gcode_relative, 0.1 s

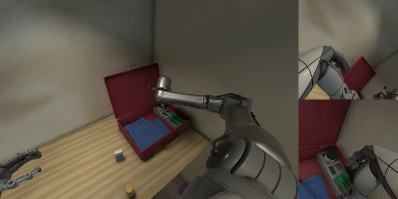R 582 -607 1061, 0 0 -100, 43 -90 0, 76, tips 11 5 133, 25 97 135, 7 97 135, -12 98 131. L 557 89 1168, -7 -100 0, -100 7 -3, 59, tips 12 -13 134, 25 -88 136, 7 -88 135, -11 -89 132. Base. Head -41 36. Camera 122 -59 1599, 61 -54 -58, -66 -75 0

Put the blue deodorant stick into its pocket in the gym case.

T1 G91 G1 X-0.3 Y2.0 Z0.1 A0.0 B0.1 C0.3 S70.3
T1 M100 (thumb) 0.6 3.4 0.0
T1 M100 (index) 0.0 -2.6 0.0
T1 M100 (middle) 0.0 -2.4 0.0
T1 M100 (ring) 0.0 -2.4 0.0
T2 G91 G1 X-0.6 Y0.1 Z0.2 A0.0 B0.0 C0.0 S59.1
M100 (base) 0.3 0.0 0.0
